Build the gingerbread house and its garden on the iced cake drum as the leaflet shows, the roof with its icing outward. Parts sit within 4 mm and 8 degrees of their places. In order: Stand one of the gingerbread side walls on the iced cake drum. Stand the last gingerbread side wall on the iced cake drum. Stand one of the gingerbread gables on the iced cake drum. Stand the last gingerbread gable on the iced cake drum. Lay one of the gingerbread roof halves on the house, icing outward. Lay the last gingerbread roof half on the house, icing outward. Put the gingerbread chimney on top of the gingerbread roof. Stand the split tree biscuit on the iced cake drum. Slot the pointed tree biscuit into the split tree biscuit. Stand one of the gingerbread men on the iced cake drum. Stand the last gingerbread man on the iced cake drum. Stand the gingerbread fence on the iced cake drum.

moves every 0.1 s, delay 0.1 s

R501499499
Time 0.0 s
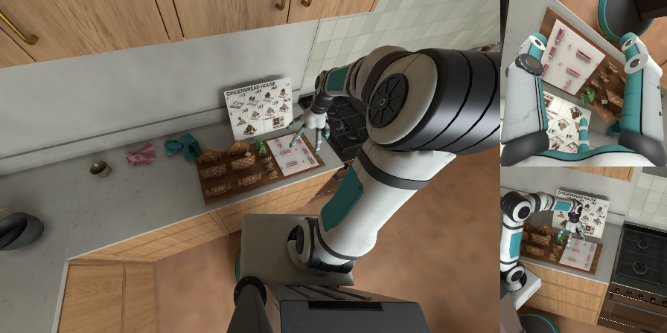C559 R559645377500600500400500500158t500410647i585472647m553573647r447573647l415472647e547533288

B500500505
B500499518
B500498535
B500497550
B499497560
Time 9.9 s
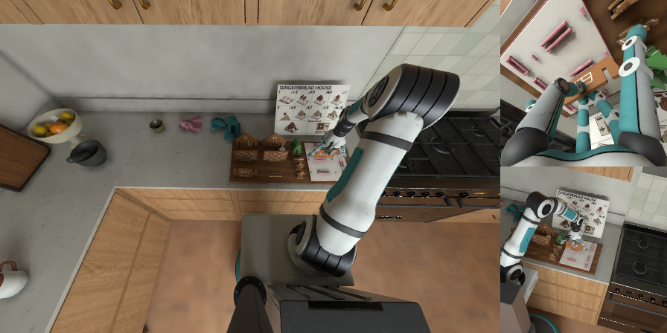C559 R599686386499600504501496600002t500491645i594469644m506507647r494507647l406469644e568552316

R500503499501500499500
hold
hold
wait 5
R499499499t500522484r512484487
hold
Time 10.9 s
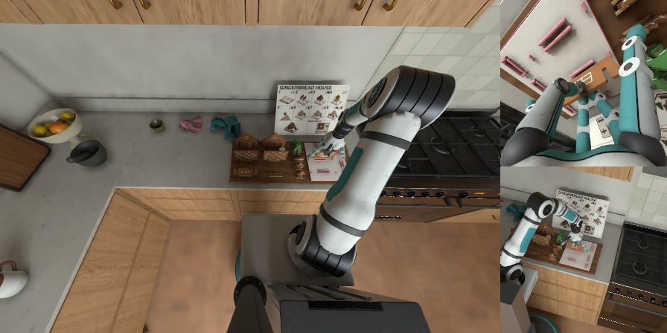C559 R599688386500600505501495600002t500491645i594469644m506507647r494507647l406469644e569553318

R499499499
hold
hold
R501504500500500501500
R502509500499499502500
R501510500
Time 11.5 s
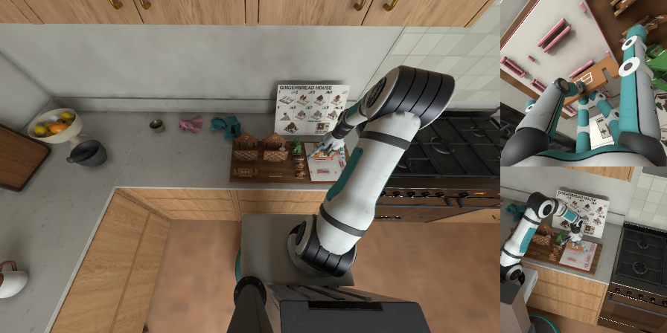C559 R599690387499600505501495600002t500491645i594469644m506507647r494507647l406469644e570555319

R500508500
R499504500
hold
hold
hold
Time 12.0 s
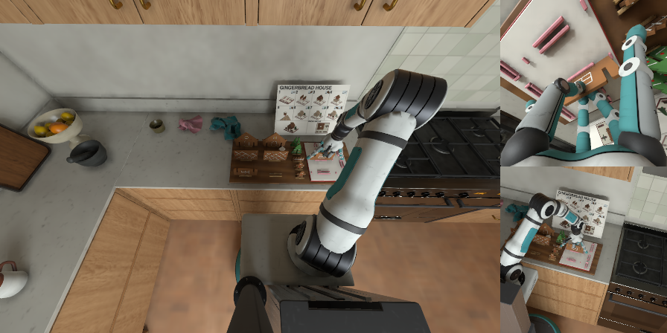C559 R599693387498600504500496600002t500491645i594469644m506507647r494507647l406469644e570556321

hold
Rt500512493i503499498m493491494r506492494l497499498
Rt500499500i501500500m500499500r500499500l499500500
Rm500501500r500501500
R500499498
R500498498t500500499m500500499r500500499
R500496499t500499499m501501499r500501499
R500489499t500495500i504499497m503504499r497504499l496499497
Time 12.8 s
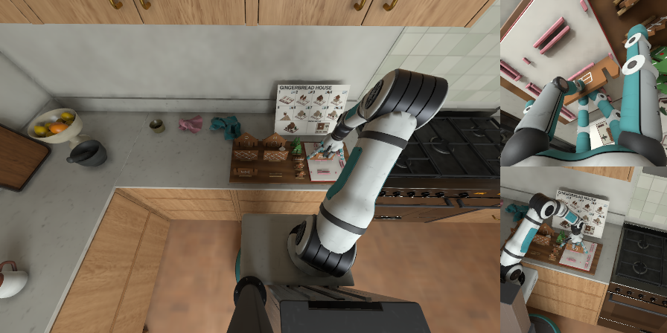C559 R599693387498600504500496600007t500489646i595469643m507509647r493509648l405469643e570556320

R499481498t500490500i510497493m504506499r495507499l490497493
R492474496t500488501m506509500r494509500
R483471495t500489500i510496492m506509500r494509500l490496492
R468475492t500494501i508497493l492497493
R455482489499500500500i508497493l492497493
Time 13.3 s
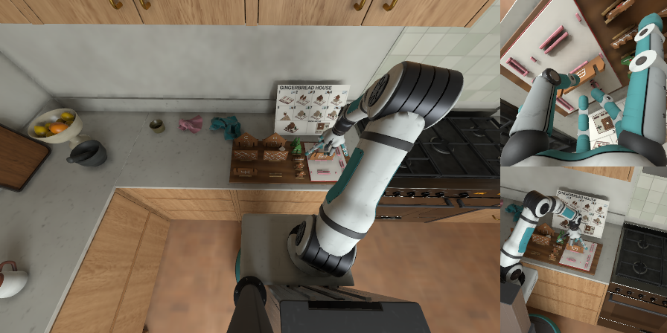C559 R594681385499600505500495600031t500475646i605466636m513518646r486519646l394466636e566550315

R448490488
R447496488499500501500
R446500487499500501500i501500499l499500499
R446502487
R446503487
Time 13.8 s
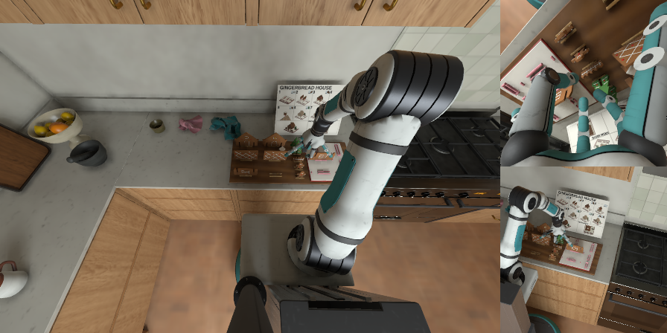C559 R563678378499600503501497600036t500474647i612463630m515521646r485521646l388463630e551541307

R447503488499500501500
R448503488
R448502488
R448502487499500500500
R448502487
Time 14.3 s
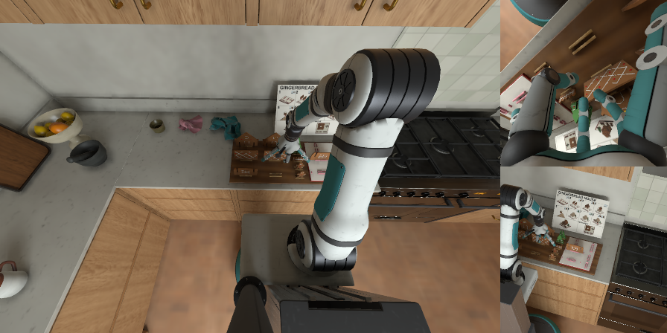C559 R534680372499600502501498600036t500474647i613463629m515521646r485521646l387463629e540540305

R447504487
R447505488
R448505489
R449505490499500501500
R450506490
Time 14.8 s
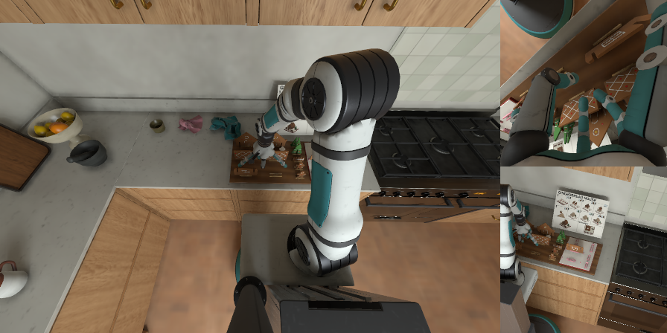C559 R508682366500600501501499600036t500474647i613463629m515521646r485521646l387463629e531540305

R454508490500500500500
R466509492
R479509494
R491505497
R498501498
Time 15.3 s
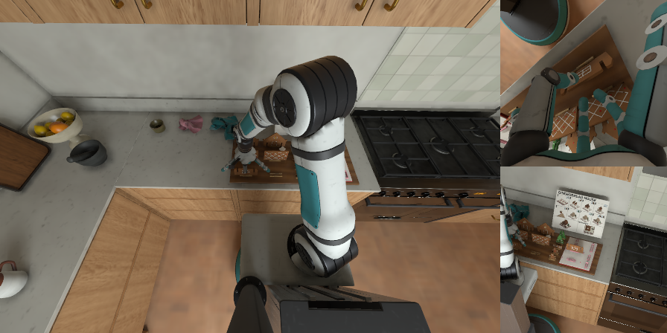C559 R490687362501600500501500600036t500474647i613463629m515521646r485521646l387463629e520544306

hold
hold
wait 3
R502499499
hold
hold
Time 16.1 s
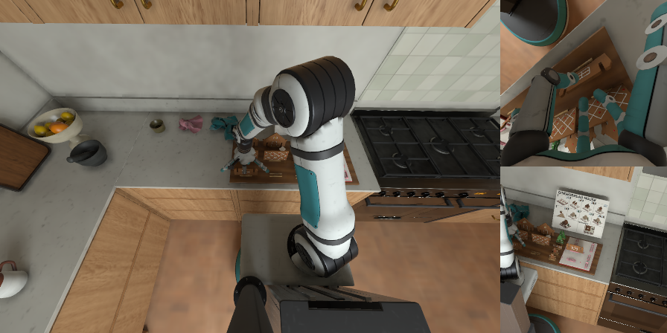C559 R489687362500600500501500600036t500474647i613463629m515521646r485521646l387463629e520544307

hold
R502508499t500504499m499498500r502497500
R502517500t500506499m498497500r503496500
R501519500t500505500
R501514499t500504500m498497500r503496500
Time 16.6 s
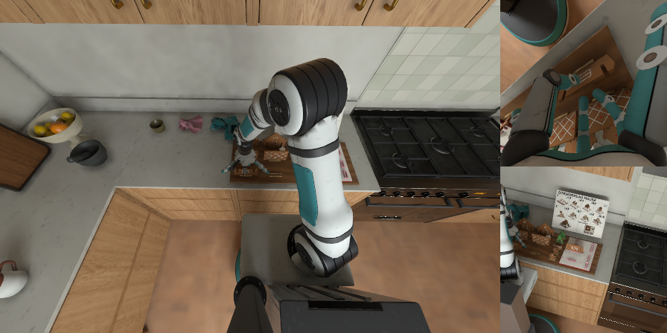C559 R490692363500600500501500600029t500478646i613463629m514519646r487518647l387463629e519546309

R501507498t500504500m498497500r503496500
Rt500505500m498497500r503496500
Rt500504500m497497500r503496500
Rt500504500m497496500r503496500
Rt500504500r503496500
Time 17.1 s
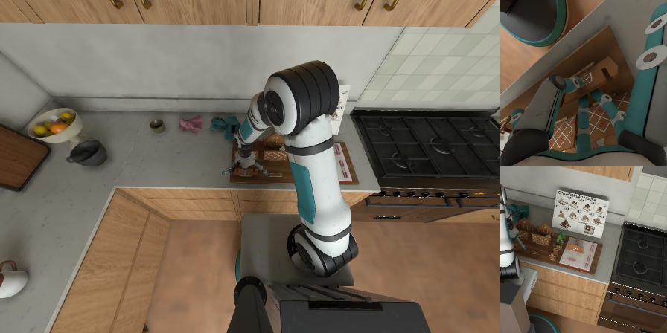C559 R490695362500600500501500600018t500484646i613463629m511515646r490513647l387463629e517548311

Rt500504500m497496500r503495500
Rt500504500m497496500r503495499
Rt500505500m497496500r504495499
Rt500501500m497496500r503497501
Rt500499500m497495500r501499500
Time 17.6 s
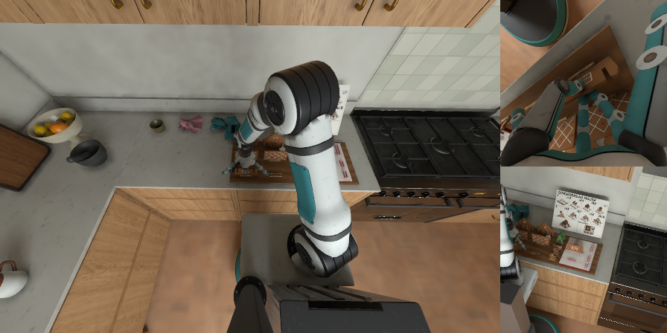C559 R490695362500600500501500600007t500490647i613463629m508510647r494509648l387463629e517548311

Rm496495499r501499498
Rm495493501
R502498499t500507496i499500501m494494497r506493496l501500501
R502491499t500516490i495501504m491489489r511486491l505501504
R503482499t500523485i494502505m487483482r515481486l506502505
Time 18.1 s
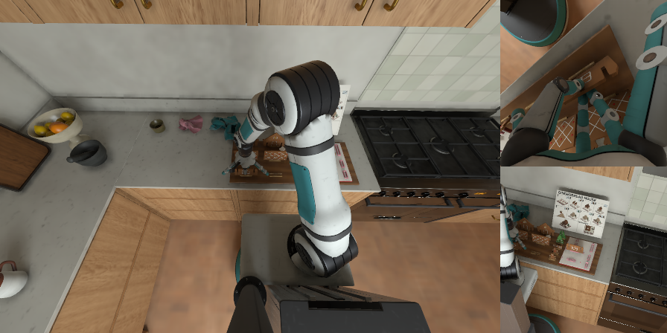C559 R490695362500600500501500600004t500488647i612463630m506506650r494507647l388463630e518548311

R510471499t500523484i494502505m486483482r515481484l506502505
R519464499i494502505m486484484l506502505
R533465500t500522485i494502505m486484485l506502505
R545472501i494502504l506502504
R552481501i494502504l506502504
